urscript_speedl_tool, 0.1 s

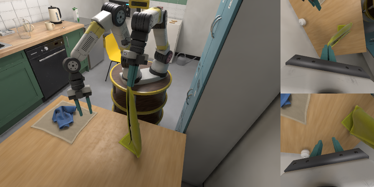R -252 606 567, 20 93 -29, 95 -11 31, 40. L -15 392 561, -13 93 -34, 79 30 53, 2. Camera 873, 5 62 78, 100 -8 0

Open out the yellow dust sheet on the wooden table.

speedl(in_tool([0.152, -0.030, 0.022, -0.42, 0.08, 1.11]), a=5) # right
rq_move(161) # right
speedl(in_tool([0.000, 0.000, 0.000, 0.00, 0.00, 0.00]), a=5) # left
rq_move(254) # left
